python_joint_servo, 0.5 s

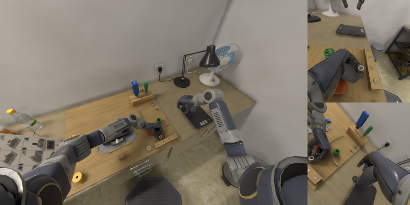R joints 49 36 -54 90 49 -78 -28, 524 -200 184, -1 1 -100, 76 65 0, 19, tips 15 23 125, 15 71 126, 6 43 74, -10 40 66, -21 39 59. L joints 22 43 -91 49 119 -47 -41, 416 -59 29, -55 -44 -71, -63 78 0, 6, tips 15 -31 124, 16 -60 125, 6 -43 72, -10 -40 63, -21 -39 57. Torso joints 672. Base. Head -2 50. Camera 111 -3 759, 64 -2 -77, -3 -100 0
right.servo_j([0.854, 0.626, -0.940, 1.569, 0.849, -1.359, -0.491])
right.gripper.move(0.019)
right.move_thumb(0.015, 0.023, 0.125)
right.move_index(0.015, 0.071, 0.126)
right.move_middle(0.006, 0.043, 0.074)
right.move_ring(-0.010, 0.040, 0.066)
right.move_little(-0.021, 0.039, 0.059)
left.servo_j([0.381, 0.746, -1.583, 0.854, 2.083, -0.825, -0.720])
left.gripper.move(0.006)
left.move_thumb(0.015, -0.031, 0.124)
left.move_index(0.016, -0.060, 0.125)
left.move_middle(0.006, -0.043, 0.072)
left.move_ring(-0.010, -0.040, 0.063)
left.move_little(-0.021, -0.039, 0.057)
torso.move(0.672)
base.move(0.000, 0.000, 0.000)
head.move(-0.033, 0.871)

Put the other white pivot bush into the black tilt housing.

right.servo_j([0.853, 0.628, -0.939, 1.571, 0.850, -1.362, -0.489])
left.servo_j([0.508, 0.834, -1.699, 1.017, 2.017, -0.785, -0.636])
left.gripper.move(0.000)
left.move_thumb(0.016, -0.039, 0.122)
left.move_index(0.017, -0.052, 0.123)
left.move_middle(0.006, -0.044, 0.067)
left.move_ring(-0.010, -0.040, 0.058)
left.move_little(-0.021, -0.040, 0.053)
torso.move(0.671)
head.move(-0.032, 0.871)
